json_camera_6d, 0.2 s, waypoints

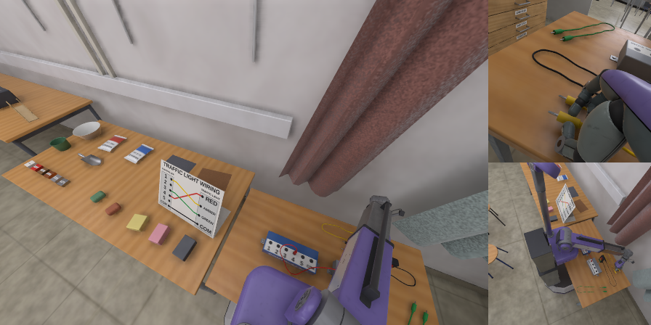R 720 419 849, 37 70 60, -34 71 -62, 0, tips 18 36 104, 19 58 104, 7 33 76, -8 29 69, -17 31 61. Base. Head 23 49. Camera 927, 0 -66 -75
{"arm": {"position": [0.720, 0.419, 0.849], "rotation": [0.864, -0.027, -0.502, -0.338, 0.709, -0.619], "gripper": 0.000, "thumb": [0.018, 0.036, 0.104], "index": [0.019, 0.058, 0.104], "middle": [0.007, 0.033, 0.076], "ring": [-0.008, 0.029, 0.069], "little": [-0.017, 0.031, 0.061]}, "base": [0.000, 0.000, 0.000], "head": [0.401, 0.849]}

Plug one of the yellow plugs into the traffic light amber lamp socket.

{"arm": {"position": [0.700, 0.400, 0.847], "rotation": [0.874, 0.010, -0.485, -0.330, 0.745, -0.580], "gripper": 0.000, "thumb": [0.017, 0.037, 0.103], "index": [0.020, 0.054, 0.102], "middle": [0.007, 0.033, 0.076], "ring": [-0.008, 0.029, 0.068], "little": [-0.017, 0.031, 0.062]}, "base": [0.000, 0.000, 0.000], "head": [0.399, 0.849]}
